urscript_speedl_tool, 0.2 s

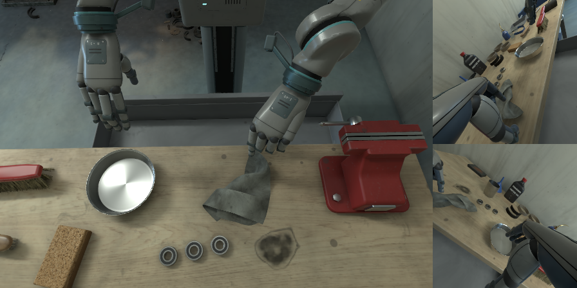R -193 393 288, 0 100 0, -3 0 -100, 93, tips 15 -10 122, 21 103 119, 4 105 123, -13 105 119, -28 101 98. L 77 454 226, -4 100 -6, 61 8 79, 32, tips 15 -12 122, 15 -81 123, 6 -36 87, -9 -32 79, -18 -33 71. Camera 1438, -3 90 43, 100 4 0

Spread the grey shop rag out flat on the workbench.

speedl(in_tool([0.000, 0.000, 0.000, 0.00, 0.00, 0.00]), a=5) # right
rq_move(0) # right
set_thumb([0.000, 0.000, 0.000]) # right
set_index([0.000, 0.000, 0.000]) # right
set_middle([0.000, 0.000, 0.000]) # right
set_ring([0.000, 0.000, 0.000]) # right
set_little([0.000, 0.000, 0.000]) # right
speedl(in_tool([0.002, 0.000, 0.027, 0.00, 0.00, 0.00]), a=5) # left
rq_move(186) # left
set_thumb([0.000, -0.005, 0.000]) # left
set_index([0.000, 0.004, -0.002]) # left
set_middle([0.000, 0.000, 0.000]) # left
set_ring([0.000, 0.000, 0.000]) # left
set_little([0.000, 0.000, 0.000]) # left
